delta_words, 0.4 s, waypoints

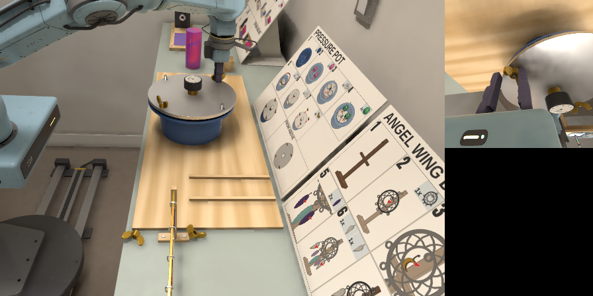R 24 413 861, 0 100 0, 12 0 -99, 30. Base. Camera 549, 5 60 79, 100 -8 0

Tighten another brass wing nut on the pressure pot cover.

R right 0 tipaway 0 close 30 B500500500
